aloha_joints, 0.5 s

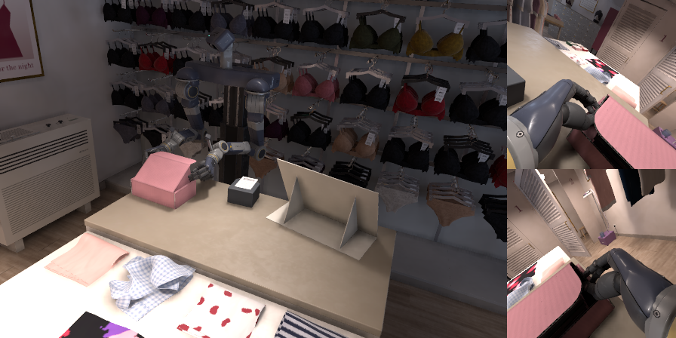R joints 20 -14 -32 112 -37 -30 102, 507 -122 100, 76 51 -40, 59 -81 7, 4, tips 18 36 124, 26 57 127, 5 52 125, -10 43 56, -22 42 51. L joints 19 -12 -37 112 -44 -36 109, 511 107 106, 77 -50 -41, -57 -82 -7, 4, tips 16 -36 124, 24 -57 126, 8 -54 127, -10 -43 55, -22 -42 50. Torso joints 616. Base. Camera 1718 935 820, -83 -36 -41, -43 90 7
[0.333, -0.201, -0.643, 1.951, -0.768, -0.624, 1.905, 0.04, 0.016, -0.036, 0.124, 0.024, -0.057, 0.126, 0.008, -0.054, 0.127, -0.010, -0.043, 0.055, -0.022, -0.042, 0.050, 0.346, -0.248, -0.560, 1.958, -0.643, -0.521, 1.778, 0.04, 0.018, 0.036, 0.124, 0.026, 0.057, 0.127, 0.005, 0.052, 0.125, -0.010, 0.043, 0.056, -0.022, 0.042, 0.051, 0.616, 0.000, 0.000, 0.000]

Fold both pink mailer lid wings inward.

[0.371, -0.230, -0.619, 1.940, -0.696, -0.550, 1.835, 0.01, 0.018, -0.051, 0.119, 0.023, -0.051, 0.125, 0.006, -0.046, 0.123, -0.011, -0.042, 0.056, -0.022, -0.042, 0.051, 0.334, -0.244, -0.541, 1.955, -0.598, -0.518, 1.738, 0.00, 0.021, 0.050, 0.119, 0.023, 0.048, 0.124, 0.005, 0.048, 0.122, -0.010, 0.043, 0.056, -0.021, 0.041, 0.052, 0.615, 0.000, 0.000, 0.000]
